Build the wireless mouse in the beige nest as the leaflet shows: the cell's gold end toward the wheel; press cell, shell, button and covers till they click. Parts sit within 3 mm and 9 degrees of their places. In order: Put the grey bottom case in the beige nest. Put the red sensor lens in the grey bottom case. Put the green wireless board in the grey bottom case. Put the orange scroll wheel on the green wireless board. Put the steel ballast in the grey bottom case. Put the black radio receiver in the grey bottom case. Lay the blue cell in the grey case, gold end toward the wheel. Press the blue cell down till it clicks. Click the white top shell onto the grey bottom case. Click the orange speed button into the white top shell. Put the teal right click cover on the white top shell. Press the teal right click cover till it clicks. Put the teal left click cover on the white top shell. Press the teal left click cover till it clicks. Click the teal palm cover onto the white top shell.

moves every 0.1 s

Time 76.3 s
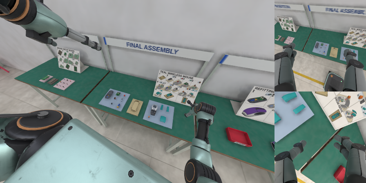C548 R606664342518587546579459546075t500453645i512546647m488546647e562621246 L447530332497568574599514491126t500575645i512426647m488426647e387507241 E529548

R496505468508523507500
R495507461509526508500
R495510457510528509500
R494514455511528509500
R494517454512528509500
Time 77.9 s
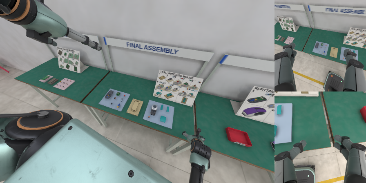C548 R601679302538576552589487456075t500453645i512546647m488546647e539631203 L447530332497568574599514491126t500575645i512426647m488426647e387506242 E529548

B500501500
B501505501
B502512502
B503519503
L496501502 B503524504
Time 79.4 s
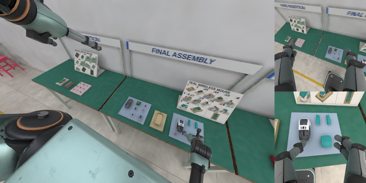C548 R601679302538576552589487456075t500453645i512546647m488546647e539631203 L447530332497568574599514491126t500575645i512426647m488426647e387506242 E529548

B510571512
B510572513
B510572513
B510575513
B510575513
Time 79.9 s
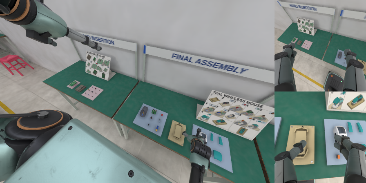C548 R601679302538576552589487456075t500453645i512546647m488546647e542631200 L447530332497568574599514491126t500575645i512426647m488426647e390506240 E529548

B510574513
B510573513
B510571513
B510569512
B509565511
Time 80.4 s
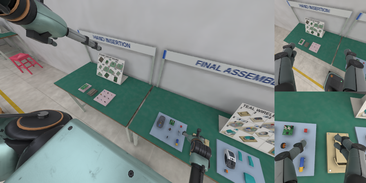C548 R601679302538576552589487456075t500453645i512546647m488546647e543631200 L447530332498568574599513491126t500575645i512426647m488426647e390506240 E529548

B508563511
B508559511
B508555510
B507551509
B506546508
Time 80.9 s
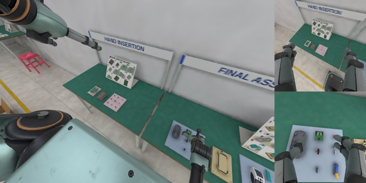C548 R601679302538576552589486456075t500453645i512546647m488546647e540631202 L447530332498568573599513491126t500575645i512426647m488426647e388506241 E529548

B506542508
B506536507
B505530505
B504525504
B502518503
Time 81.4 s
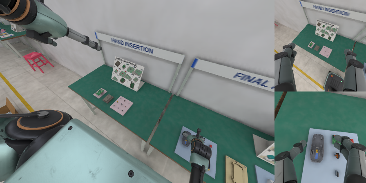C548 R601679302538576552589487456075t500453645i512546647m488546647e541631201 L447530332498568574599513491126t500575645i512426647m488426647e389506240 E529548

B501512502
B501506501
hold
hold
hold
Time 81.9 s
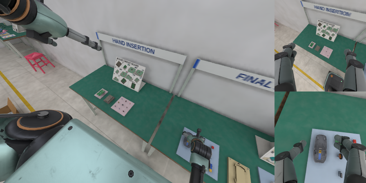C548 R601679302538576552589487456075t500453645i512546647m488546647e539631203 L447530332497568574599514491126t500575645i512426647m488426647e387506242 E529548

hold
R499499500
hold
hold
hold
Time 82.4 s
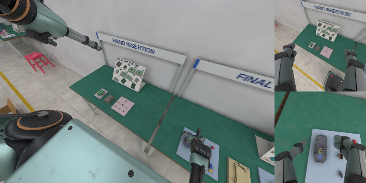C548 R601679302538576552589487456075t500453645i512546647m488546647e539631203 L447530332497568574599513491126t500575645i512426647m488426647e387507242 E529548

hold
E490501
E467503
E436507
E403510
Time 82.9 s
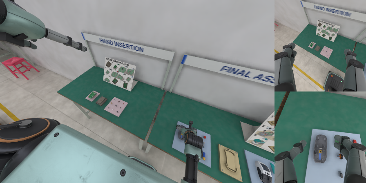C549 R588679317529576558595487470075t500453645i512546647m488546647e543631210 L432530323486568572599514507126t500575645i512426647m488426647e387506224 E519549

E375514
E356515
E348516
E353516
E369514
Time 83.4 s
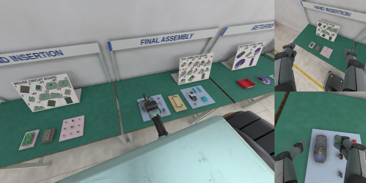C554 R505677356481576562589487543075t500453645i512546647m488546647e546629247 L387528252440568543567514573126t500575645i512426647m488426647e422505150 E476554

E395511
E429507
hold
hold
hold
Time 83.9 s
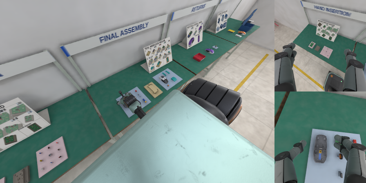C556 R466677352463576553572487569075t500453645i512546647m488546647e539629261 L387528218430568522542514590126t500575645i512426647m488426647e451504131 E458556

hold
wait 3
R502506500
R503513500
R503516501
R503517501
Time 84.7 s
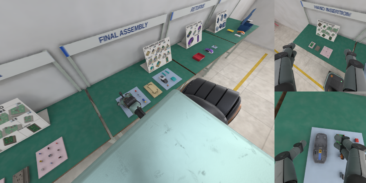C556 R467682352463576553571487569075t500453645i512546647m488546647e540629262 L387528217430568522541514590126t500575645i512426647m488426647e451504130 E458556

R503517501
R503517500
R503516500
R503516500
R502516501
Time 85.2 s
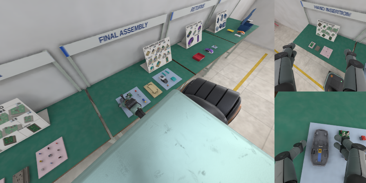C556 R468691353463576553571487569075t500453645i512546647m488546647e541629264 L387528217430568522541514590126t500575645i512426647m488426647e451504130 E458556

R502515501
R501513500
R501511500
R500506500
hold
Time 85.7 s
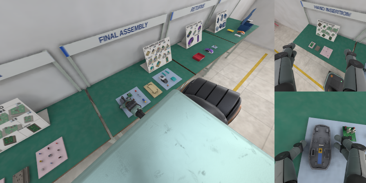C556 R468697353463576553571487569075t500453645i512546647m488546647e541629266 L387528217430568522541514590126t500575645i512426647m488426647e451504130 E458556

hold
Rt500504500i500496500m500496500
Rt500512500i500488500m500488500
Rt500512500
Rt500501500i500499500m500499500
Rt500505499i500496499m500496499
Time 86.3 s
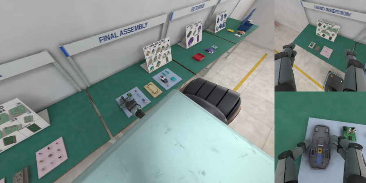C556 R468697353463576553571487569056t500463645i512536647m488536647e541629266 L387528217430568522541514590126t500575645i512426647m488426647e451504130 E458556

Rt500509499i500493499m500493499
Rt500514498i500489499m500489499
Ri500492499m500491499
Rt500510498i500493499m500488498
Rm500488498
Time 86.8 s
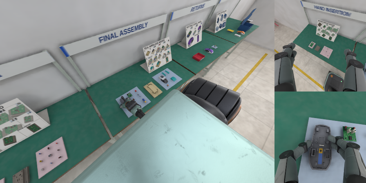C556 R468697353463576553571487569047t500468645i512527646m488536647e541629266 L387528217430568522541514590126t500575645i512426647m488426647e451504130 E458556

Rt500506499i500499500m500490499
Rt500504500i500502501m500491499
Rt500503500i500504501m500492499
Rt500502500i500504501m500493499
Ri500503500m500494499
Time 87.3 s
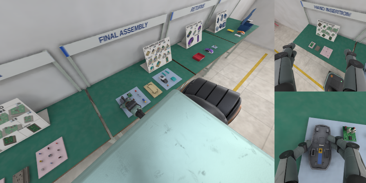C556 R468697353463576553571487569048t500467646i512529646m488536647e541629266 L387528217430568522541514590126t500575645i512426647m488426647e451504130 E458556

R501500500t500502499i500503500
Rt500502500
Rt500504499i500499500m500493499
Rt500508499i500497500m500491499
Rt500510498i500495499m500489499
hold
R501495501t500507499i500499500m500491499
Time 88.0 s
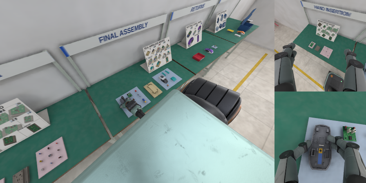C556 R468697353463576553571487569046t500468645i512526645m488536647e541629266 L387528217430568522541514590126t500575645i512426647m488426647e451504130 E458556

R501487501t500504499i500502500m500492499
R507480504t500503500i500503501m500493499
R517476510t500502500
R530480517t500502500i500503501m500494500
R541490523500500501500i500502500m500494499
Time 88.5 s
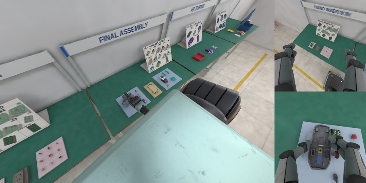C556 R477688358463576553571487569049t500466646i512529647m488536647e549629268 L387528217430568522541513590126t500575645i512426647m488426647e452504131 E458556

R547498527
R549500529
R548500529t500505499i500499500m500493499
R548499528501500500500t500507499i500498500m500492499
R546499527i500497500
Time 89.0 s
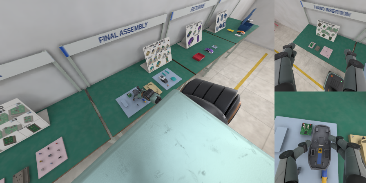C556 R502688373462576553571487569049t500466646i512529646m488535647e574622284 L387528217430568522541514590126t500575645i512426647m488426647e451504130 E458556

R546500526
R547499527t500505499i500499500m500493499
R548499527501500500500t500504499i500501500m500494499
R547500527t500503499i500502500
R547500527t500502499i500503500m500495499
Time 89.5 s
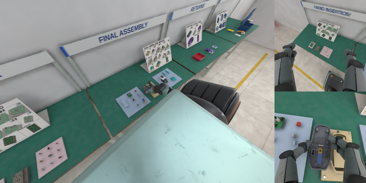C556 R527688387462575554571487569049t500466646i512529646m488535647e591608299 L387528217430568522541514590126t500575645i512426647m488426647e451504130 E458556

R544501525
R536505520t500505499i500500499m500493499
R526508515501501500500t500508499i500497500m500492499
R512510507t500512498i500494499m500489498
R504509501m500488498
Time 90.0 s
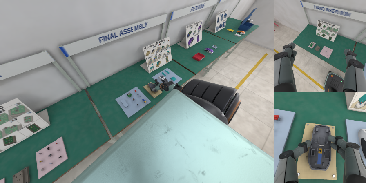C556 R541692395462575554572486569047t500467645i512527646m488535647e593603304 L387528217430568522541514590126t500575645i512426647m488426647e451504130 E458556

Rt500509499i500497500m500490499
Rt500506499i500501500m500491499
Rt500504499i500503500m500492499
Rt500502499i500504500m500493499
Rt500502500i500504501
Rt500502500m500494500
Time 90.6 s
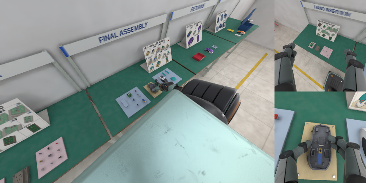C556 R541692395462575554572486568049t500466645i512528646m488536647e592604304 L387528217430568522541514590126t500575645i512426647m488426647e451504130 E458556

Rt500504499i500501500m500492499
Rt500506499i500499500
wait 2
Rm500493499
Rt500505499
R499499499t500504499i500501500m500494499
hold
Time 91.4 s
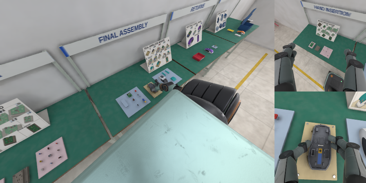C556 R541692395462575554572486568048t500466645i512529646m488535647e592604304 L387528217430568522541514590126t500575645i512426647m488426647e451504130 E458556

Rt500503499
Rt500504500m500493499
Rt500506499i500499500m500492499
R500500500500499500500t500508499i500498500m500491499
R499503499499499500500
R498506499498499499500t500506499m500492499
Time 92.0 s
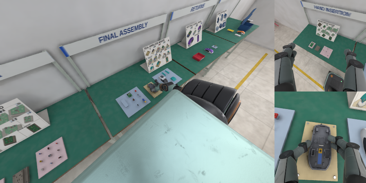C556 R541693395462576553571487569048t500467645i512528646m488536647e591605304 L387528217430568522541514590126t500575645i512426647m488426647e451504130 E458556

R498507499t500504499i500501500m500493499
R498506499t500503499i500502500m500494499
Rt500502500
Ri500502500m500495499
Rt500504500i500501500m500493499
Rt500506499i500499500m500492499
